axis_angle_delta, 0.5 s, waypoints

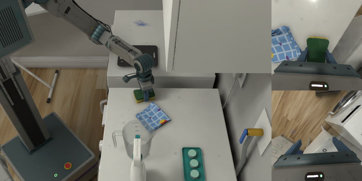R 724 -239 180, 0 0 -100, 0 100 0, 110. L 467 449 21, 1 0 -100, -89 46 -1, 54. Camera 1110 -179 1102, -48 43 -76, 69 73 -2

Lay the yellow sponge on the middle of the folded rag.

right position: 0.0 0.0 0.0; rotation: 0.73 -0.68 0.05 0.1
left position: 1.2 -0.2 3.7; rotation: -0.07 0.13 0.99 1.1; gripper: 5.1
